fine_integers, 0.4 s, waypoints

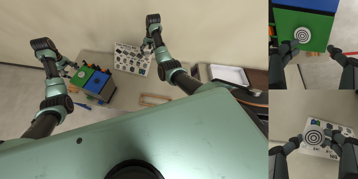R 646 -282 374, 0 0 -100, 26 97 0, 43, tips 0 -30 145, 12 30 146, -12 29 145. L 612 310 370, 0 0 -100, -82 57 0, 64, tips 0 41 145, 12 -40 147, -12 -40 147. Base. Camera 118 -18 923, 40 -11 -91, -27 -96 0
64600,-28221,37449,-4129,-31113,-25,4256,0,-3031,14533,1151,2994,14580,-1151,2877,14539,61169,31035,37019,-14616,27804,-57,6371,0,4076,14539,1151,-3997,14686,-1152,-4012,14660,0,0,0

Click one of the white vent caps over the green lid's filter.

64352,-28074,37642,-4127,-31110,43,2785,0,-937,13935,1152,1290,14128,-1152,1262,14124,60939,31178,37117,-14626,27820,-76,6403,0,4160,14536,1152,-3986,14693,-1152,-3942,14678,-2893,-728,1672
